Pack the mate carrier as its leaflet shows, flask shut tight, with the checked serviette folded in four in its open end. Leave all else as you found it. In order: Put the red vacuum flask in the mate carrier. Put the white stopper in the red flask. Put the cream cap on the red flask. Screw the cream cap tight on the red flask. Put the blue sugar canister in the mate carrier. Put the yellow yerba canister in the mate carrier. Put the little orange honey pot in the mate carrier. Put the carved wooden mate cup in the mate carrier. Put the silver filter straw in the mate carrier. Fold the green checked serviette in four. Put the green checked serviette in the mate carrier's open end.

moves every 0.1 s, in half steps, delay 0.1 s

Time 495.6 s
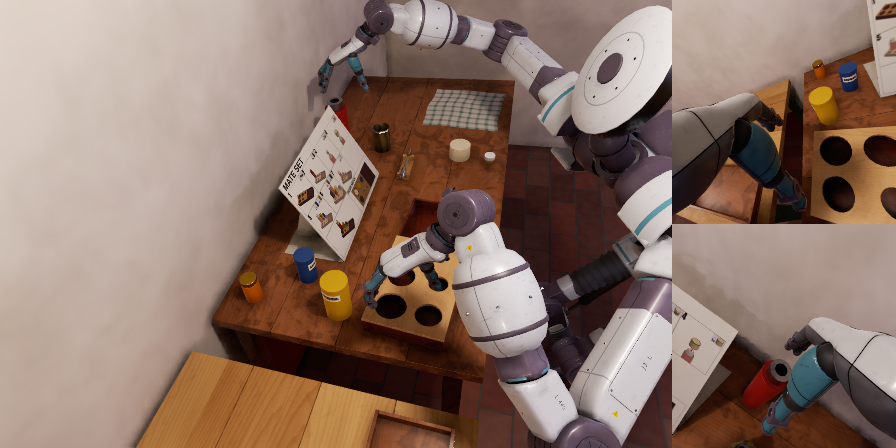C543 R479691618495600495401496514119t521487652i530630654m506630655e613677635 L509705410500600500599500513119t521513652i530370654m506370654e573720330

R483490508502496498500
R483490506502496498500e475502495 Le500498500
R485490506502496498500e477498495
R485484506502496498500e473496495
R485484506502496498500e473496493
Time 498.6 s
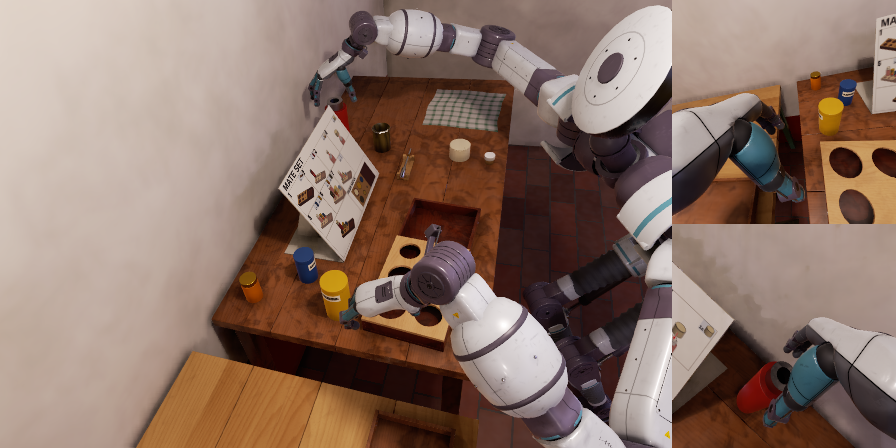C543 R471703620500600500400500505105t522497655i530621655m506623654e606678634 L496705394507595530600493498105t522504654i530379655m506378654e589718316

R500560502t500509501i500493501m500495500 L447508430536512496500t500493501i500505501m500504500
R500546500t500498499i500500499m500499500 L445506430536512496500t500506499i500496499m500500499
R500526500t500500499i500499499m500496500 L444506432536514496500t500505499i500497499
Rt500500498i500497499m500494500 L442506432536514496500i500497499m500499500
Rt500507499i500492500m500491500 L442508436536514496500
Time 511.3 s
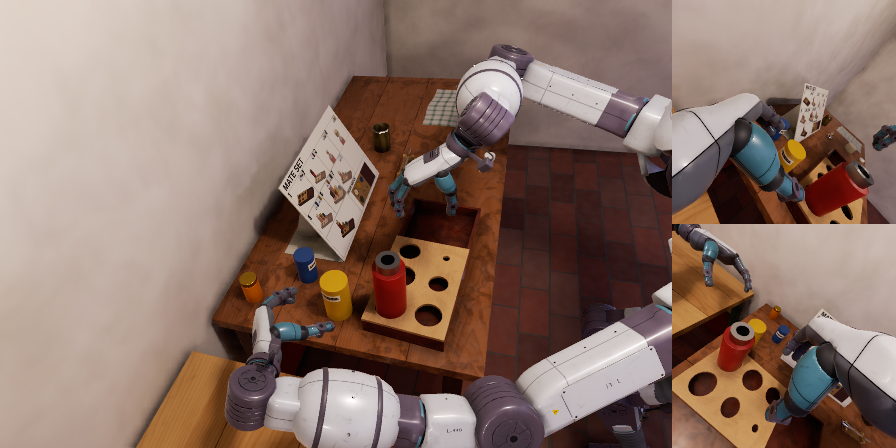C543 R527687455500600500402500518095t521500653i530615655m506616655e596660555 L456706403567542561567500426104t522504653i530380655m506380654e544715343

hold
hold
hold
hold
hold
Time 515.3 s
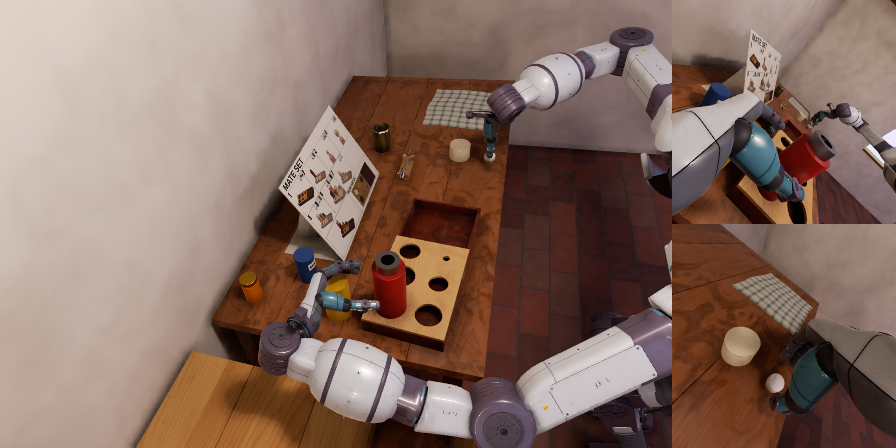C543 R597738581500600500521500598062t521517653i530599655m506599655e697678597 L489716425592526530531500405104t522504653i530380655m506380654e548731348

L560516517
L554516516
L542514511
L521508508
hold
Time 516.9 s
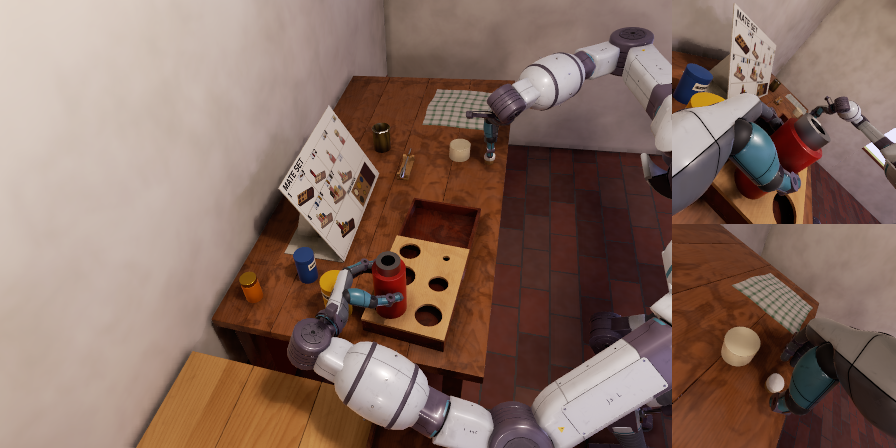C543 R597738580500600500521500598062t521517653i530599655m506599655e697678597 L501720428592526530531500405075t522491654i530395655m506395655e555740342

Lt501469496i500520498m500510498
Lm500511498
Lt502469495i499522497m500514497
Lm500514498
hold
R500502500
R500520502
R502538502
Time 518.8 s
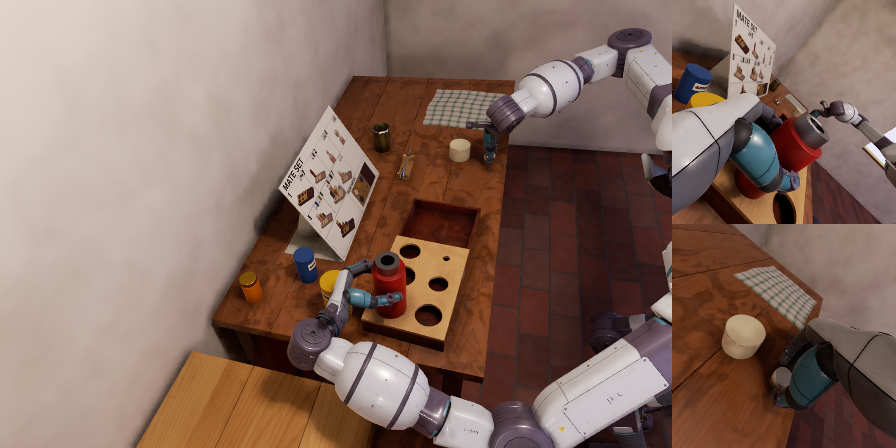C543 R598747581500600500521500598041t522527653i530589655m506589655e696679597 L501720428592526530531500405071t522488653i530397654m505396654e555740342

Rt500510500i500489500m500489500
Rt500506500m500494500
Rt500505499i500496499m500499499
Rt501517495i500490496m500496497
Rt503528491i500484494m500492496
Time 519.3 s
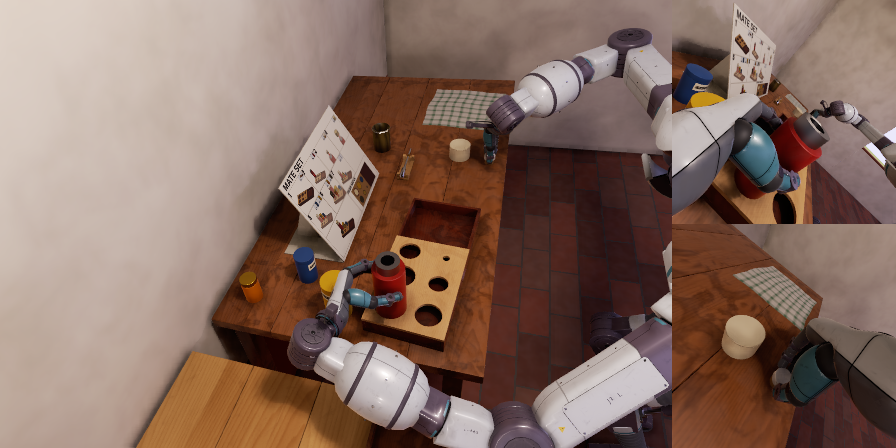C543 R598747581500600500521500598028t521532654i530581655m506580655e696679597 L501720428592526530531500405071t522488653i530397654m505396654e555740342

Rt503530490i500481494m500490496
Rt503530490i499479493m501488496
hold
hold
R495484491
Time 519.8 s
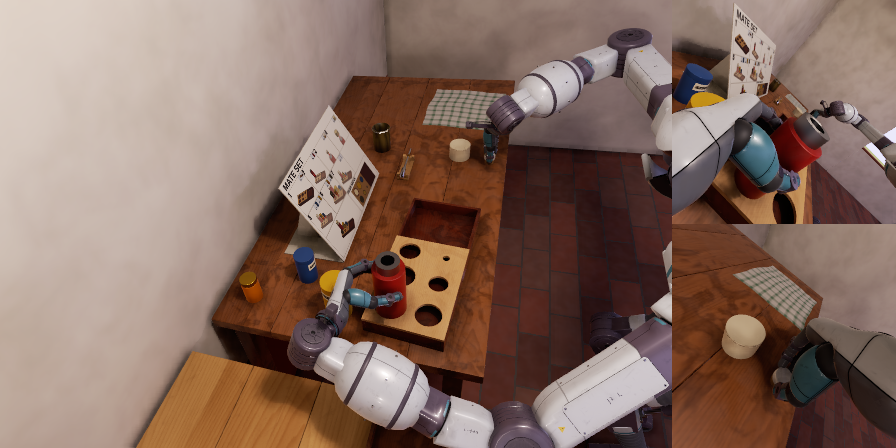C543 R598747581500600500521500598026t522534653i530581654m506580655e696679597 L501720428592526530531500405071t522488653i530397654m505396654e555740342

R487468479500498500500
R471460457500492500500
R456462435500486500500
R446464420500482500500e417478500
R443466414500482498500 Le498496496
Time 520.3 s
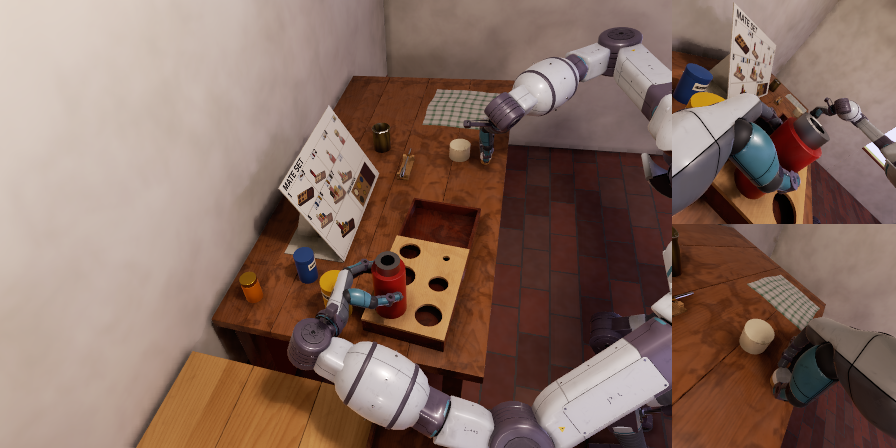C543 R590739570500600500514500599026t522534653i530581654m506580655e689677598 L501720428592526530531500405071t522488653i529397654m505396654e555740342

R443464412500484500500
R443466410500484500500e402470487 Lt501469496m501513498
R441466410500484500500e401446480 Le502500500
R439462413498482500500e404416469
R443462412498482498500e407416465 Le498502500
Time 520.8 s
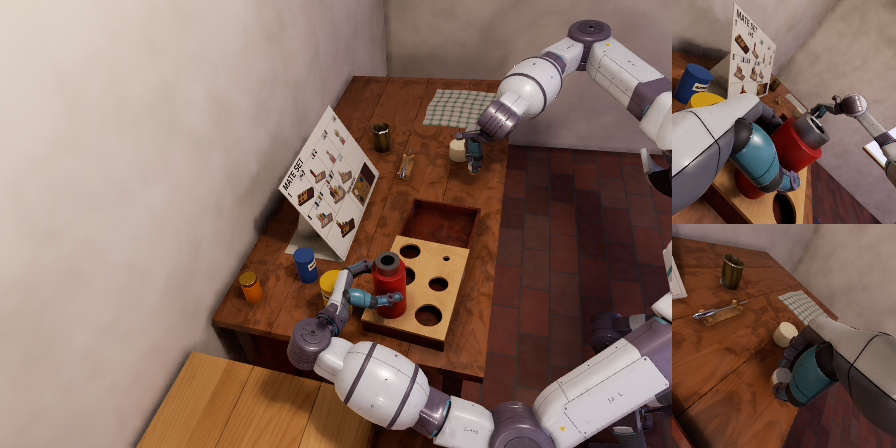C543 R575730546500600501499499600026t522534653i530581654m506580655e663668595 L501720428592526530531500405071t522488653i529397654m506396654e555739341

R445462412500484500500e411442464
R443462412500484500500e411460462
R443466414498484500500e414470458
R441462414498482500500e421448449
R443460412498482500500e427434442
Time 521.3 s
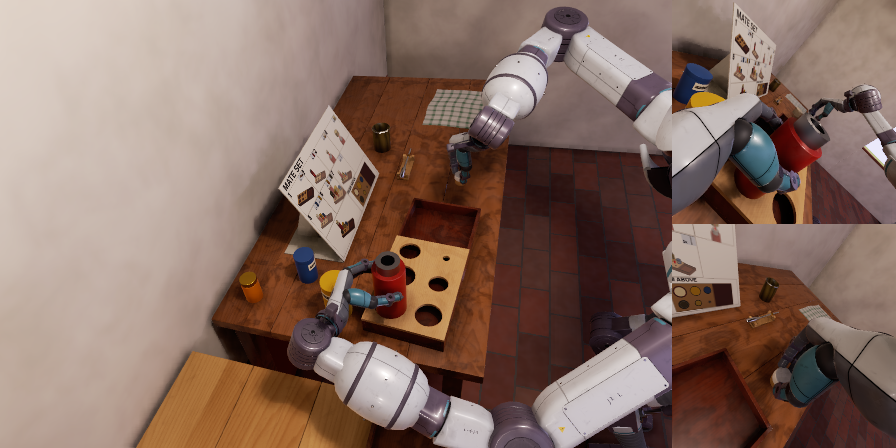C543 R558719521500600500482500598026t522534653i530581654m506580655e634649581 L501720428592526530531500405071t522488653i530397654m506396654e555739341

R443458412500484500500e428440440
R443462412500484500500e428460440
R445464412498482500500e433474442
R445464410498482502500e437474441
R443466408498484502500e436474435
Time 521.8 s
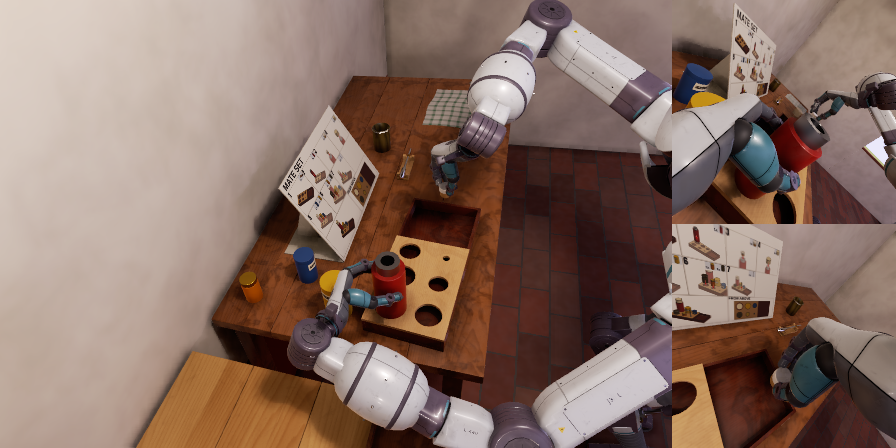C543 R545710500501600500468500595026t522534653i530581654m506580655e619639568 L501720428592526530531500405071t522488653i530397654m506396654e555739341

R441468408500484500500e438478433
R439468411500482500500e442482432
R441466412498482502500e448484434
R443464412498484502500e452482431
R445464412498484502500e456482431
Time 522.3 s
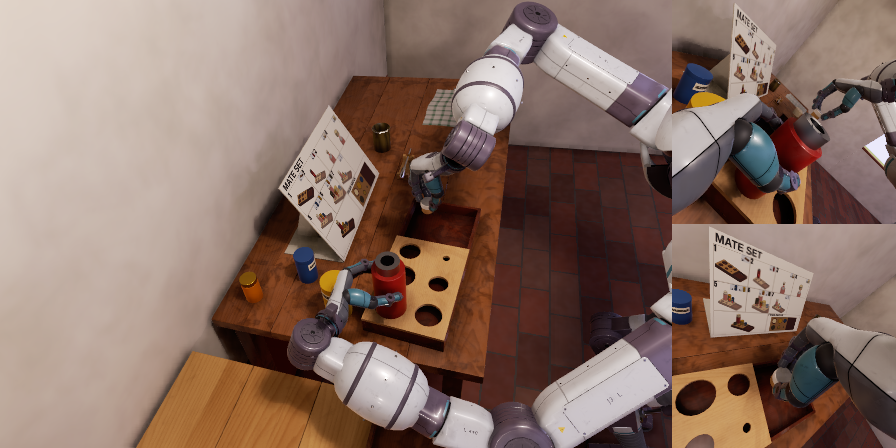C543 R529701476501600500454500589026t522534653i530581654m506580655e602633550 L501720428592526530531500405071t522488653i530397654m506396654e555739341

R445464412500482502500e457484429
R445464412500482502500e461484428
R445464412498484502500e463488428
R447464412498484502500e465490426
R447464412498482502500e467492423
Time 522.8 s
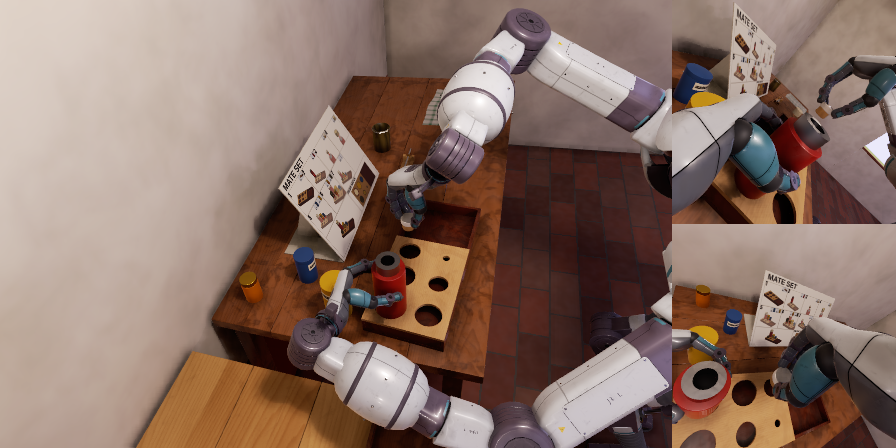C543 R515691452501600500441500581026t522534653i530581654m506580655e591629530 L501720428592526530531500405071t521488653i530397654m506396654e555739341

R445466412500482502500e471492423
R446472420500484502500e473496427
R451482429498484502500e476502436
R468506453
R485526478
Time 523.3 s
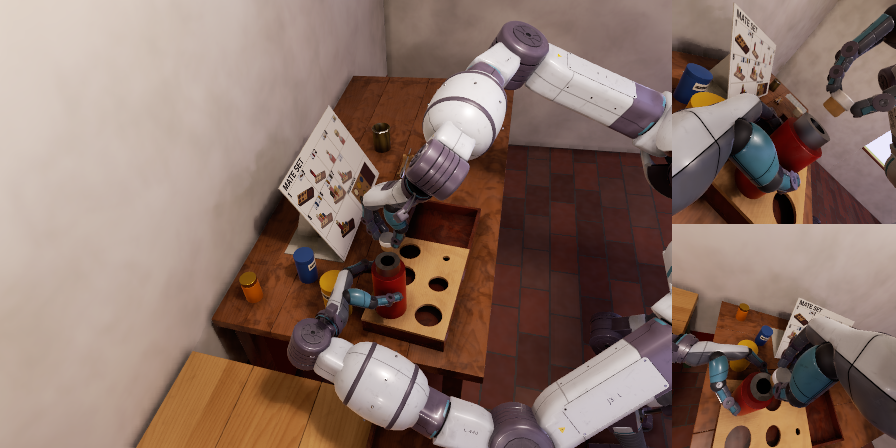C543 R502684430501600500430501571026t522534653i530581654m506580655e583628510 L501720428592526530531500405071t521488653i530397654m506396654e555739341

R493522495
hold
R500500500
hold
R500502500
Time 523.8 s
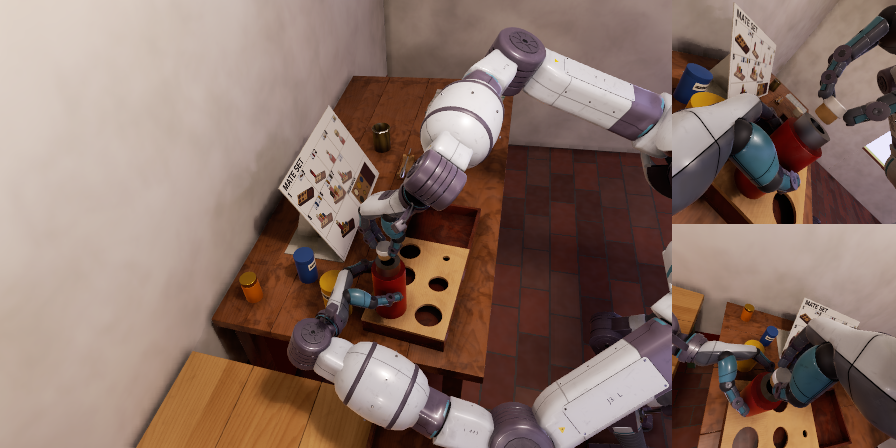C543 R500688429500600500429500571026t522534653i530581654m506580655e581630507 L501720428592526530531500405071t521488653i530397654m506396654e555739341

R504508500502500500500
R510516499504500498500
R508520497
R502522498
R500522500
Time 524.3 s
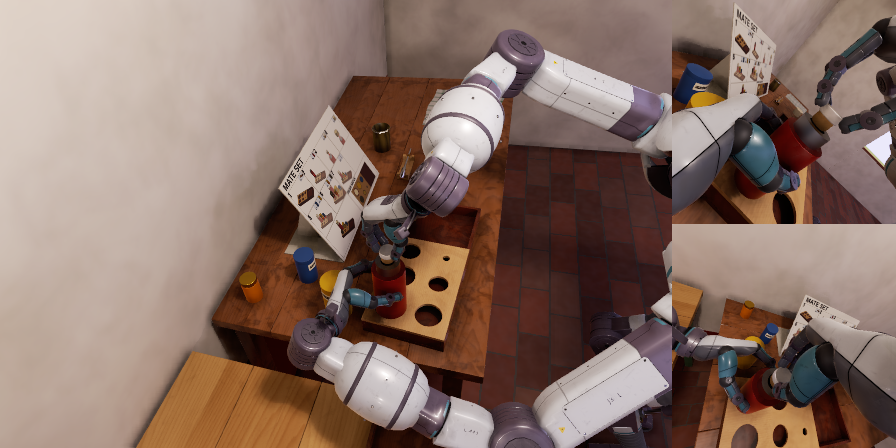C543 R502691429501600501429500571026t522534653i530581654m506580655e580631507 L501720428592526530531500405071t521488653i530397654m506396654e555739341

R500522500e498504500
R500522500
R500520500
hold
R498510500
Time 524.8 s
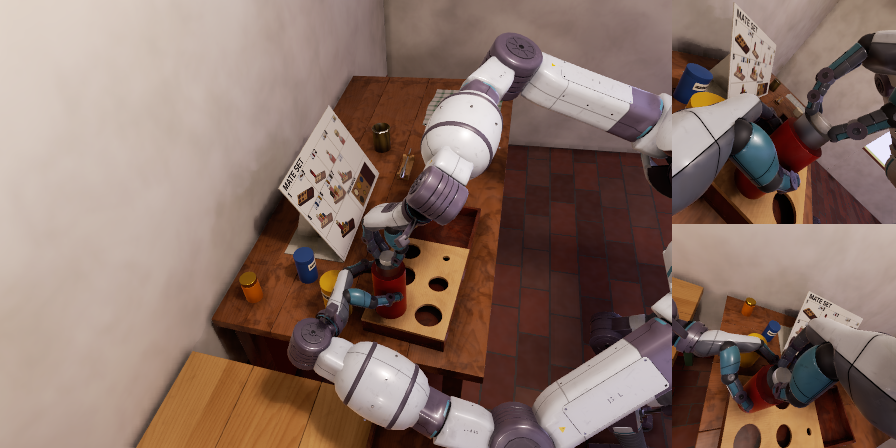C543 R502696428501600501429500571026t522534653i530581654m506579655e580633507 L501720428592526530531500405071t521488653i529397654m506396654e555739341

hold
hold
R498502500
hold
hold
R500502500
R500500500
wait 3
Rt501529490i499480494m500490496
R500502500t500514496i500491497m500495498
R500506502t501500500i501500500m501500500
R500508502t500499500i500501500m501501500
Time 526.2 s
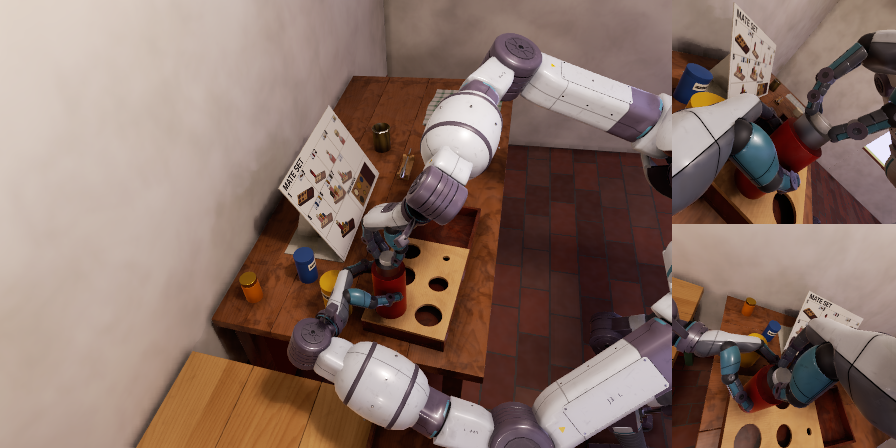C543 R502696428501600501429500571026t522534653i530581655m505580655e580633507 L501720428592526530531500405071t521488653i529397654m506396654e555739341

Rm500501500
Rt499500500i499501500m500501500
Rt500499500i500502500m500502500
Rt500496500i500507500m500506500
Rt500492499i500512500m500512499 Lt503468496i500521498m500513498
Rt500491499i500517500m500515499
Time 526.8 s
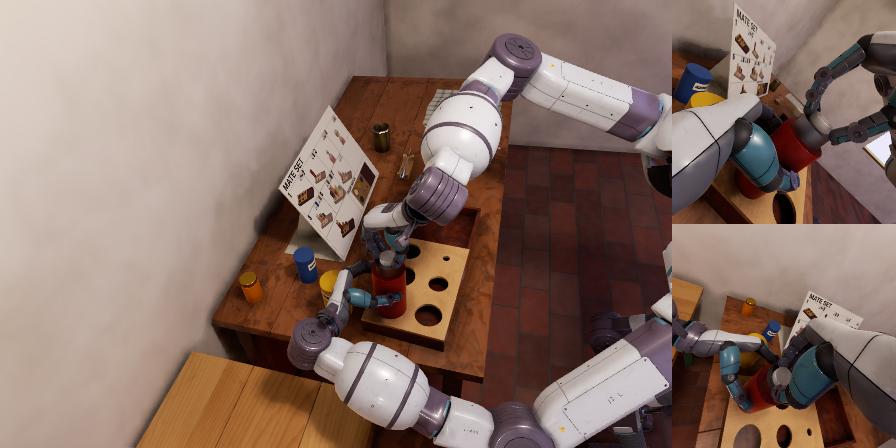C543 R502696429501600501429500571035t522529653i530585654m506584654e580633507 L501720428592526530531500405071t521488653i529397654m506396654e555739341

Rt500493500i500510500m500516500
Ri500502500m500508500
Rm500499501
Ri500497500
hold
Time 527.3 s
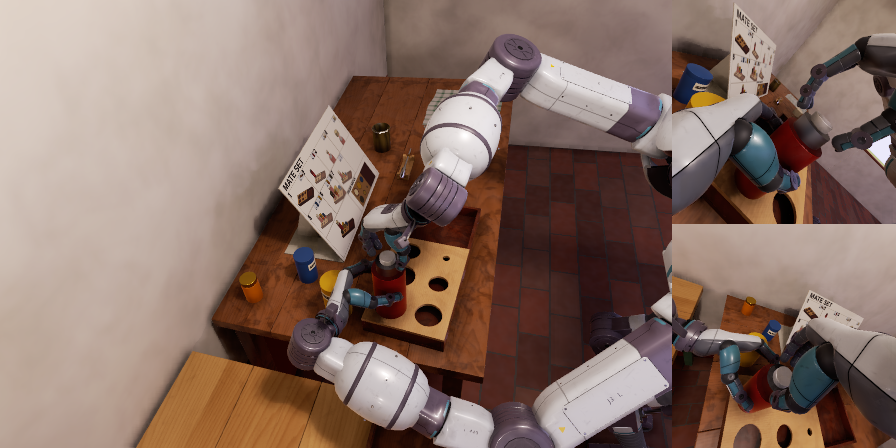C543 R502697429501600501429500571056t522520653i530596654m506598654e579634507 L501720428592526530531500405071t522488653i530397655m506396654e555739341

Rm500498500
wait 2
R500488504
R503470510i500501500m500501500
R514472535500492500500t500496500i500505500m500505500
R528492565500478500500t500493500i500508500m500508500e534490587
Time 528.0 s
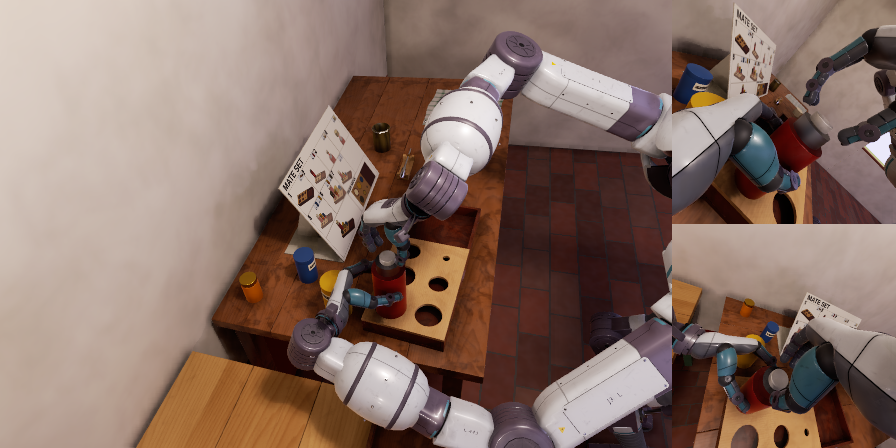C543 R502693430501600501429500570055t522520653i530595654m506596654e580632508 L501720428592526530531500405071t522488653i530397655m506396654e555739341

R539512592500470500500t500490500i500510500m500510500e549500621
R546520603498468500500t500489500i500511500m500510500e556514632
R548526603498468498500t500488500i500511500m500511500e562524632
R546528599500470498500t500489500i500510500m500510500e569524625
R546530599500470498500t500493500e574530618
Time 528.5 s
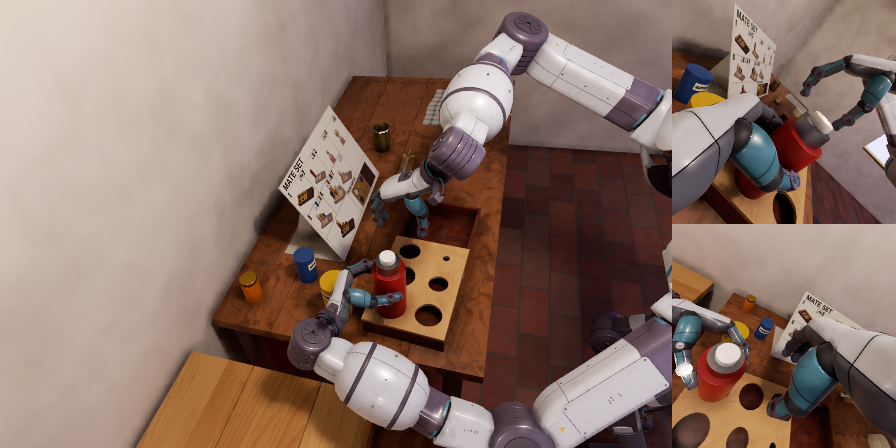C543 R513697454500600502413500548087t521505653i530612654m506612655e593634537 L501720428592526530531500405071t522488653i530397655m506396654e555739341

R546526601498468498500e582538615
R545524603498468498500e592538612
R544524601498470498500e597542605
R546526599500470500500e600542593
R546528601500470500500e607546588
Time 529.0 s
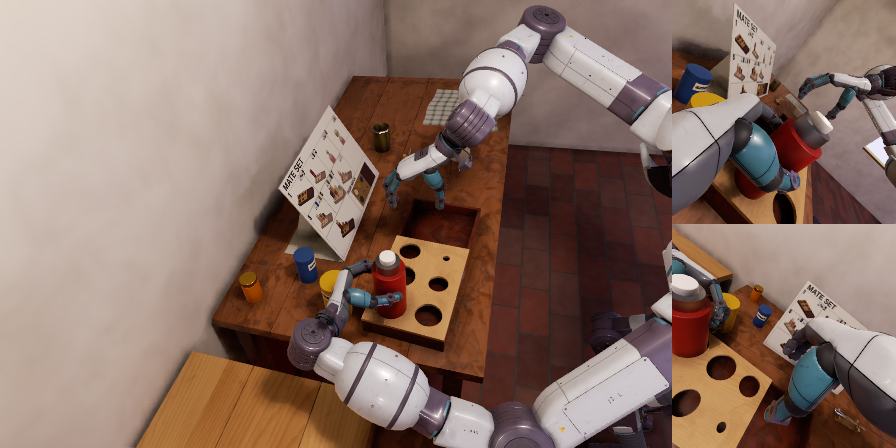C543 R525704481500600501402500521096t521499653i530616654m506616655e615643567 L501720428592526530531500405071t522488653i530397655m506396654e555739341

R546526601498468498500e612550581
R546528603498468498500e617548573
R547526605498470498500
R546524603500470498500
R545522603500470500500
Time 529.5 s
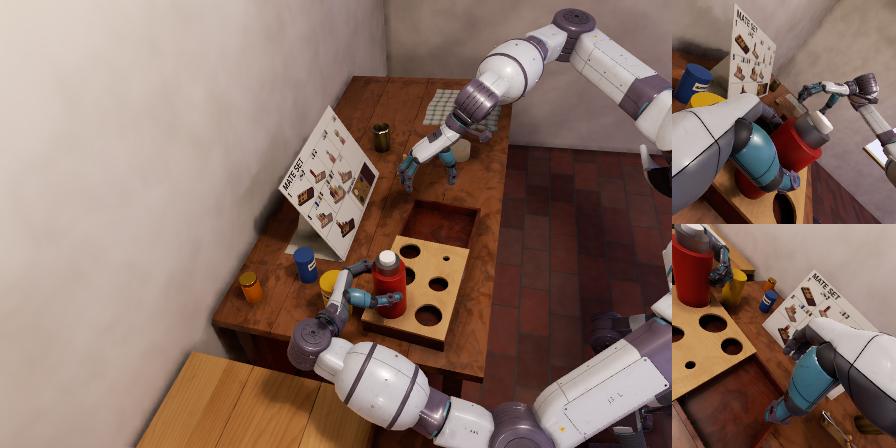C543 R539711511500600501401500489096t521499653i530616654m506616655e651658590 L501720428592526530531500405071t522488653i530397655m506396654e555739341

R546526601498470498500e609540533
R546528603498468498500e602536524
R545530605500468498500e593532517
R543530606500470498500
R542526602500470500500
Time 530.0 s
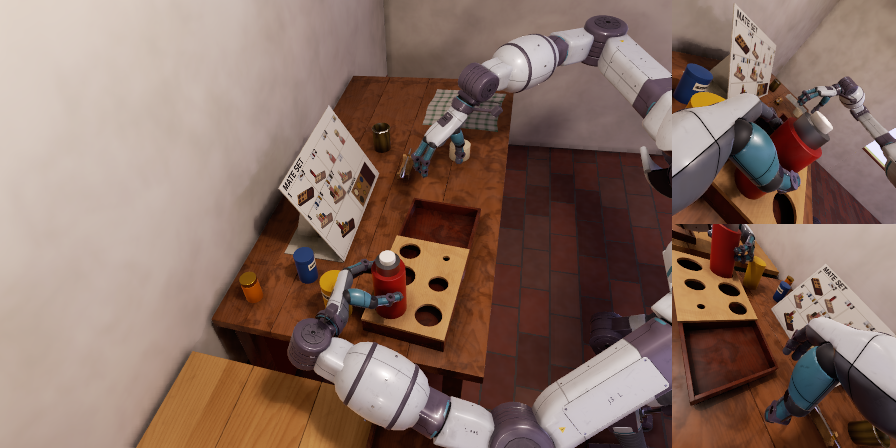C543 R550718536500600501407500464096t521499653i530616654m506616655e673667596 L501720428592526530531500405071t522488653i530397655m506396654e555739341

R542526600500468500500
R544528600500468498500
R544528601500468498500e545512503
R547528605500468498500
R548526603500470498500
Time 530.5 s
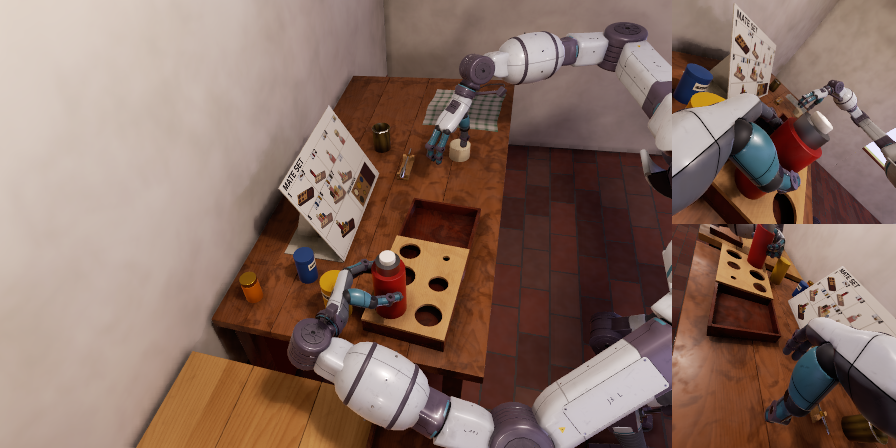C543 R561725563499600500421499439096t521499653i530616654m506616655e690674597 L501720428592526530531500405071t522488653i530397655m506396654e555739341

R548530601500470498500
R546528597502470498500
R544524596502470498500
R536518580502474498500
R523514558502482496500
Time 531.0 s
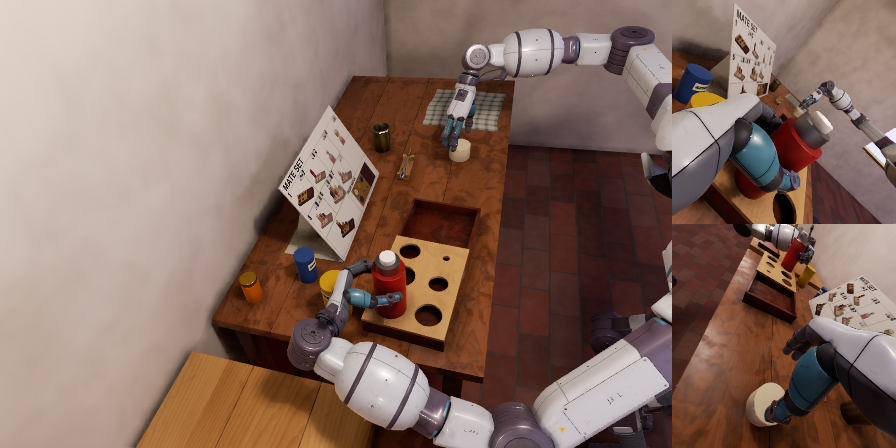C543 R574732589498600500441499420096t521499653i530616654m506616655e697677597 L501720428592526530531500405071t522488653i530397655m506396654e555739341

R512510531502490496500e490496501 Lt501468496
R503504512e490492501
R500500502502498498500
hold
hold
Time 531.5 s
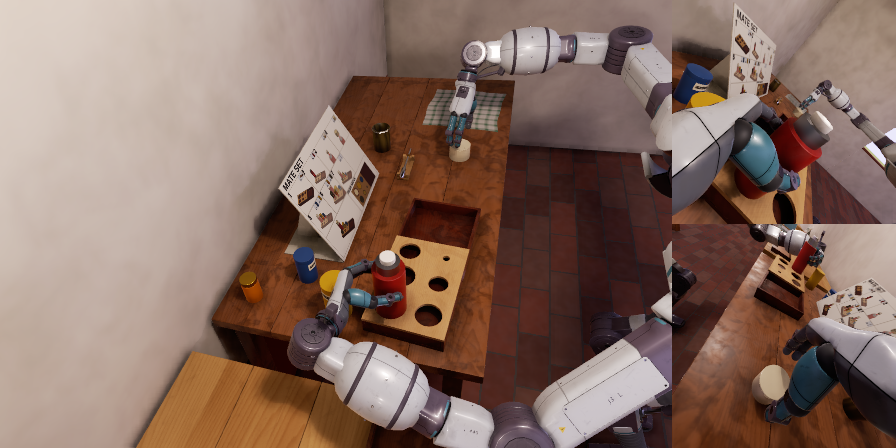C543 R576734595500600500446500416096t521499653i530616654m506616655e695677597 L501720428592526530531500405071t522488653i530397655m506396654e555739341

R500508498
R500524498
R500542496
R498552496
R498550498
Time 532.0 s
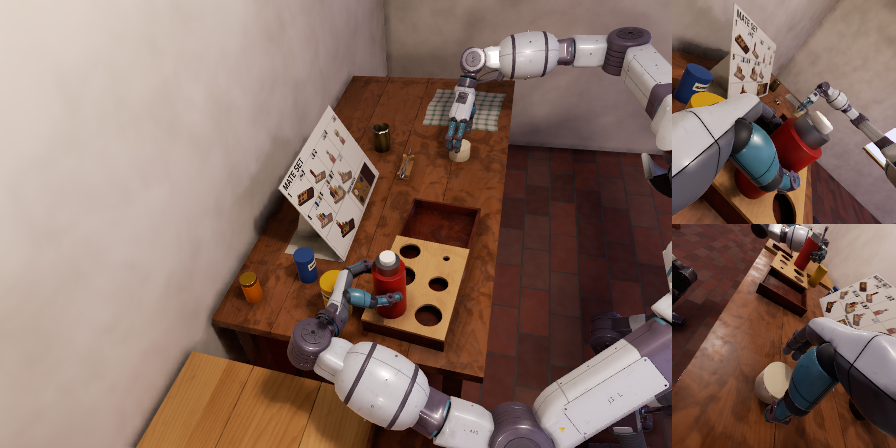C543 R576742595500600500446500416096t521499653i530616654m506616655e695678597 L501720428592526530531500405071t522488653i530397655m506396654e555739341

R500540500
R500526500
hold
hold
Ri500498500
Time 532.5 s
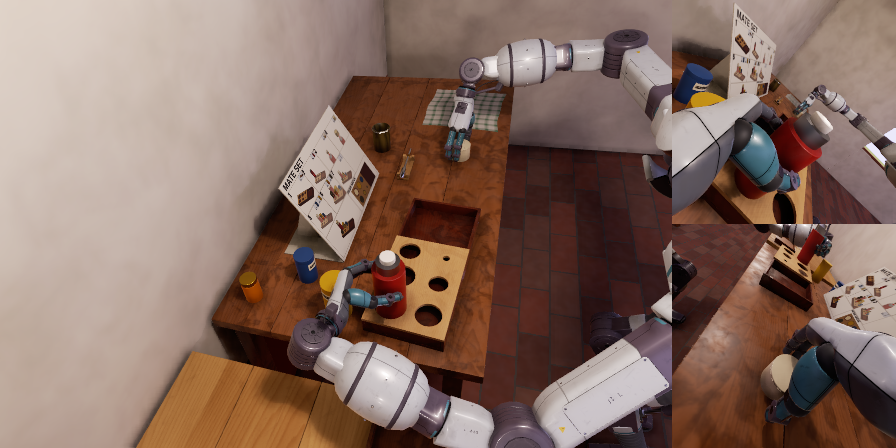C543 R576748595500600500446500416096t521499653i530616654m506616655e694680597 L501720428592526530531500405071t522488653i530397655m506396654e555739341

Rt500503500i500495500m500496500
Rt500507500i500492500m500493500
Rt500510500i500490500m500490500
Rt500511500i500489500m500489500
Rt500511500i500489500m500489500
Rt500510500i500489500m500489500
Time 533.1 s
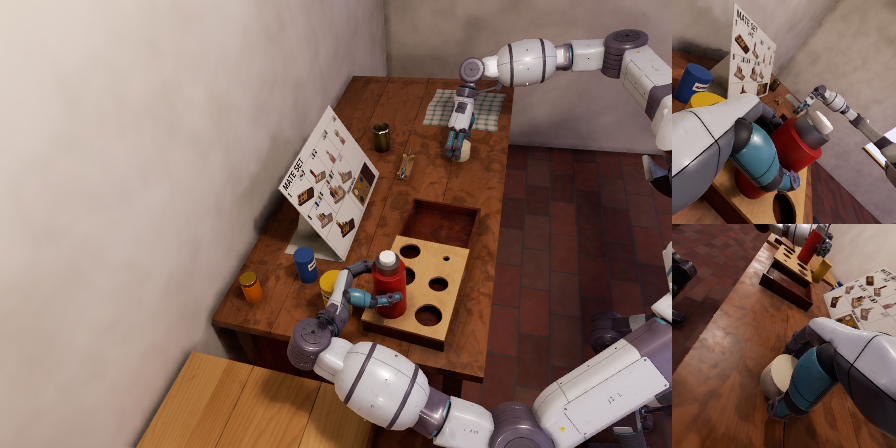C543 R576748595500600500446500416075t521509653i530604654m506606655e694680597 L501720428592526530531500405071t522488653i530397655m506396654e555739341

Rt500510500i500495500m500495500
Rt500499500i499500500m499500500
Rt501511499i500493499m500497499
Rt501522497i500485498m500493498
Rt502531495i500480497m500490498
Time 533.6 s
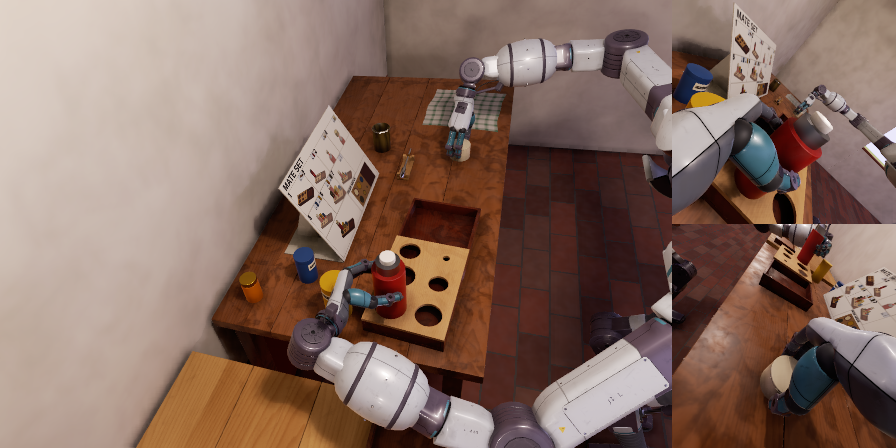C543 R576748595500600500446500416063t522515653i530598654m506598654e694680597 L501720428592526530531500405071t522488653i530397655m506396654e555739341

Rt502529495
Rt502531494i499477496m501487497
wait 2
R498480496
R494460487
R483448460500498500500
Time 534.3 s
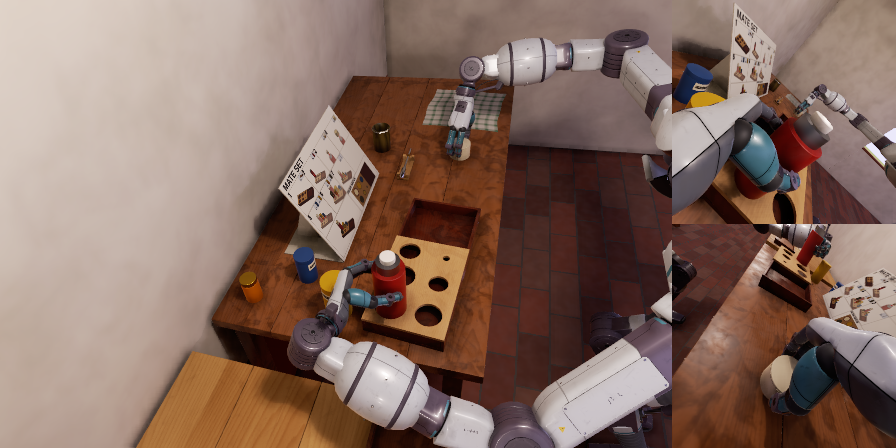C543 R575745594500600500446500416061t521516653i530597654m506597654e694679597 L501720428592526530531500405071t522488653i530397655m506396654e555739341

R470448433500496500500e480482502
R462452414500494500500
R458456404500494500500
R458460402500494500500
R456462400498494500500t502532494i499479496m500489498
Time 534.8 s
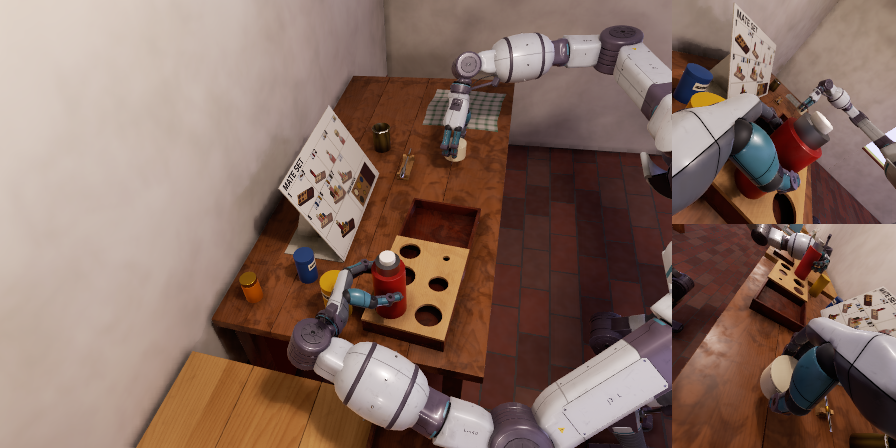C543 R566731572500600501450501413061t521516653i530597654m506597654e686676598 L501720428592526530531500405071t521488653i530397655m506396654e555740341

R456462400498494500500e447480498
R458462400498494500500e447476496
R458462402500494500500e443476495
R456464400500494500500e437482491
R454462401498494500500e432482490
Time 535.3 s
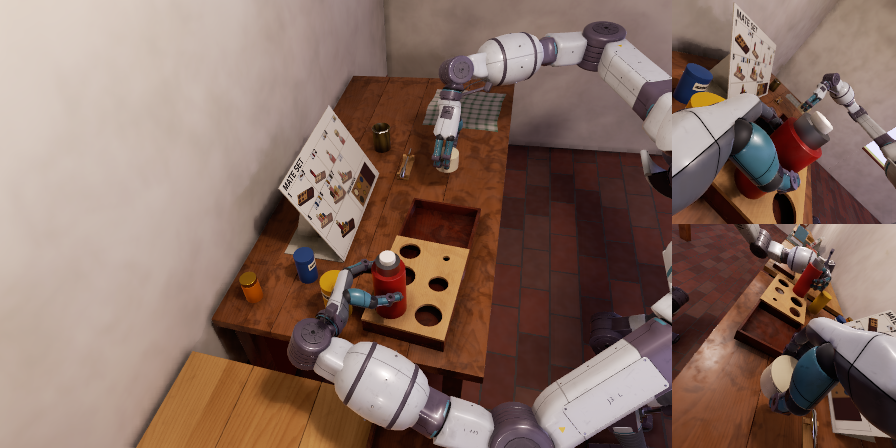C543 R556722548501600501455501411061t521516653i530597654m505597654e674671597 L501720428592526530531500405071t521488653i530397655m506396654e555739341

R454460401498494502500e430478486
R458462402498494502500e429476482
R458462400500494502500e425474479
R458466398500494500500e423474475
R456466399498494500500e418474469
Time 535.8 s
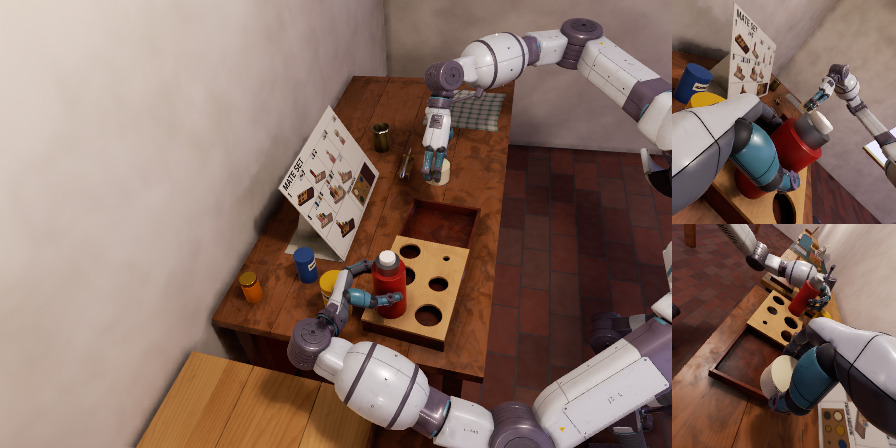C543 R544712521500600501460501409061t521516653i530597654m505597654e655665593 L501720428592526530531500405071t521488653i530397655m506396654e555739341

R454466401498494500500e422472467
R454466401498494502500e419472461
R456466400500494502500e423472459
R458466400500494502500e420474453
R456462400500494500500e424474451
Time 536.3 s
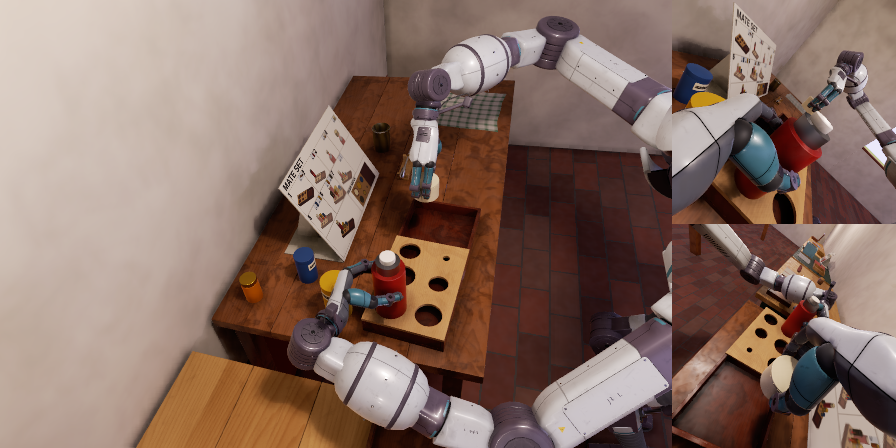C543 R531702492500600501465501406061t521516653i530597654m505597654e629656580 L501720428592526530531500405071t522488653i530397655m506396654e555739341

R456462400498494500500e425474446
R454464403498494502500e422474439
R454466403500494502500e426476436
R456468402500494502500e430478434
R458470404498494502500e436478433
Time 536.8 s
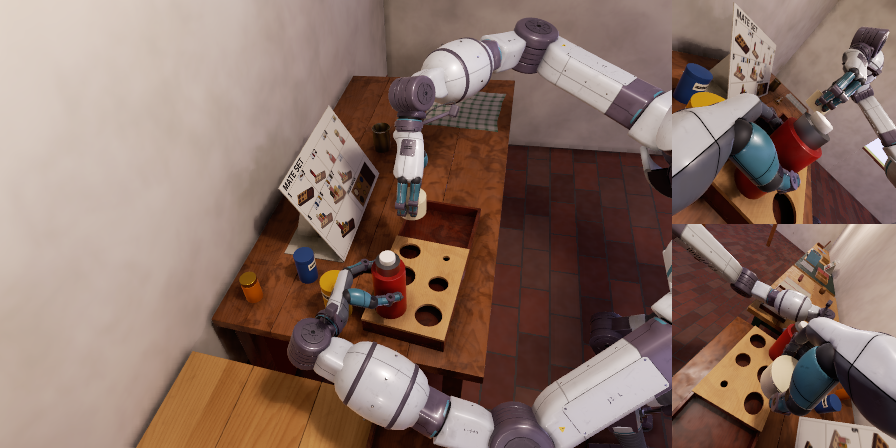C543 R519693466501600501471501404061t521516653i530597654m505597654e608649563 L501720428592526530531500405071t521488653i530397655m506396654e555739341

R458466404498494502500e437476427
R456464402500494500500e436478419 Lt503468496
R456464402500494500500e440480417
R458466404500494502500e444484416
R462476416500496502500e455488425
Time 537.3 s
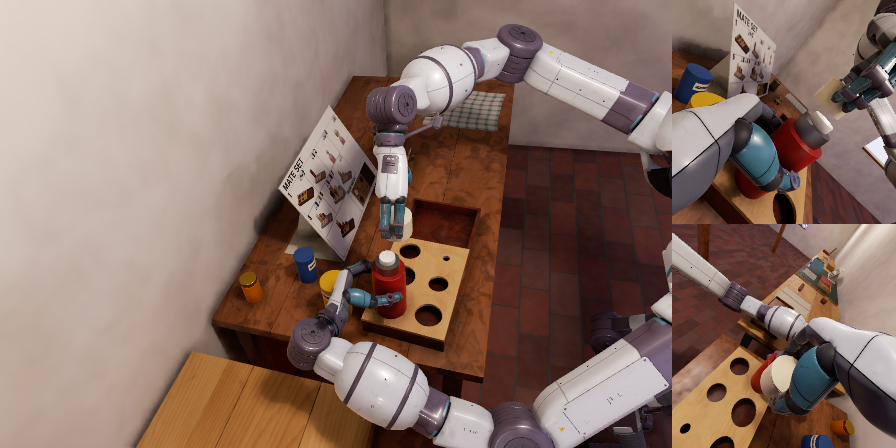C543 R508685443501600500476501403061t521516653i530597654m505597654e594644546 L501720428592526530531500405071t522488653i530397655m506396654e555739341

R467490427500496502500e460496432
R478514452e475508461
R489534475e488516487
R497536494e498514504
R500526500e499512506
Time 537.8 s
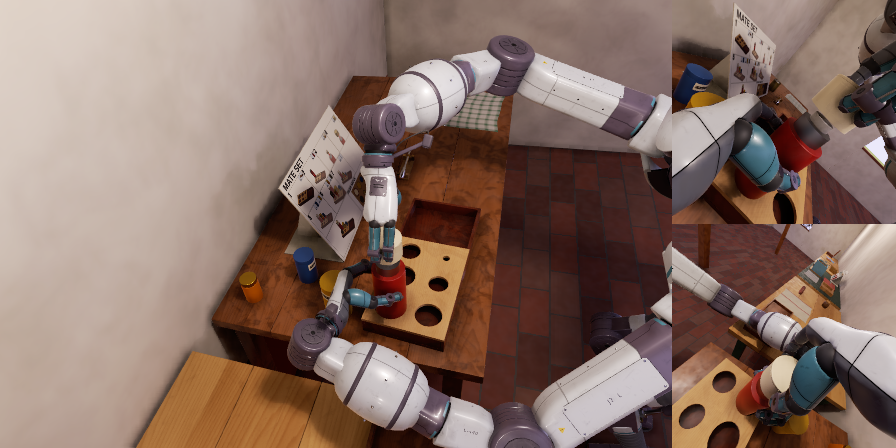C543 R502687429500600501478501402061t521516653i530597654m505597654e585644532 L501720428592526530531500405071t522488653i530397655m506396654e555739341

R500516502e501508506
R500510500e500506504
Re502502504
hold
R500500500
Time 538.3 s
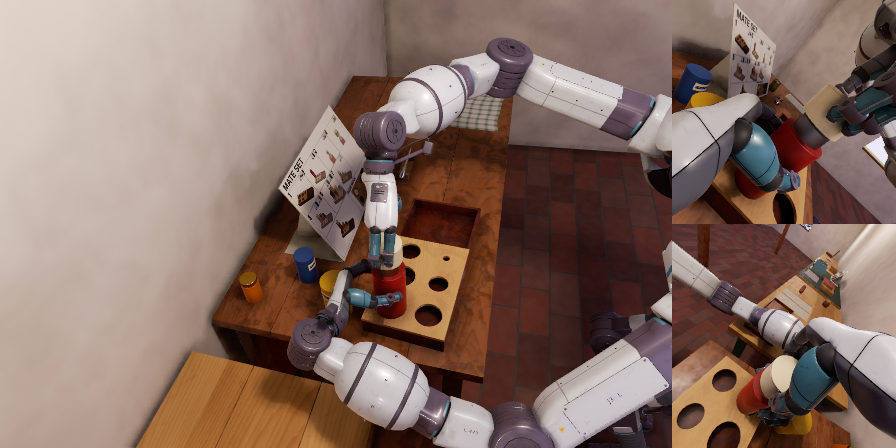C543 R502690429500600500478500402061t521516653i530597654m505597654e585646532 L501720428592526530531500405071t522488653i530397655m506396654e555739341

Rt501532494
hold
R500504498
R500508496
R502512496
R502512496
